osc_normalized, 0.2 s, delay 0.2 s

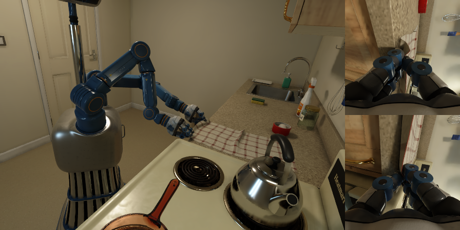R 495 -297 11, 77 -56 -30, 24 -18 95, 0, tips 0 -6 116, 16 8 119, -16 8 120. L 636 -159 14, 70 -64 -30, 23 -20 95, 0, tips 0 5 116, 16 -6 119, -17 -7 119. Camera 157 -1069 471, 28 87 -40, 96 -27 8

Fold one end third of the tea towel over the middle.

[-0.003, 0.000, -0.006, 0.000, 0.000, 0.000, 1.00, 0.000, 0.000, 0.000, 0.000, 0.000, 0.000, 0.000, 0.000, 0.000, -0.003, 0.003, -0.008, 0.000, 0.000, 0.000, 1.00, 0.000, 0.000, 0.000, 0.000, 0.000, 0.000, 0.000, 0.000, 0.000]
